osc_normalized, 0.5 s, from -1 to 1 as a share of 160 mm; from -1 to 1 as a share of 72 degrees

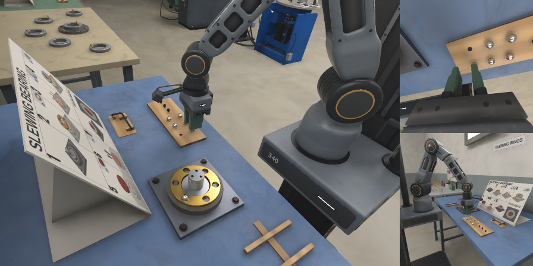R 327 -247 61, 0 1 -100, -15 -99 -1, 22. Base. Camera 652 214 482, -47 -61 -63, -83 55 8

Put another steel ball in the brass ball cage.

[-0.044, -0.071, -0.206, -0.001, 0.002, -0.016, 0.52, 0.000, 0.000, 0.000]
